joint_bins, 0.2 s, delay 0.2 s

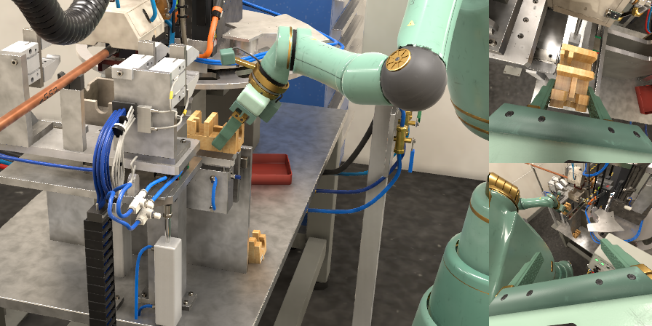R joints 89 42 -44 131 -91 88 -25, 281 -44 756, 0 76 -65, 100 6 7, 110. L joints -48 36 31 127 41 -76 -105, 234 533 330, 40 39 -83, 71 -71 0, 57. Torso joints 453. Camera -959 1200 904, 78 -46 -42, -50 -87 3

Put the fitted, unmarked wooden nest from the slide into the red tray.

127 128 128 129 128 128 128 255 160 129 99 133 132 90 149 107 129
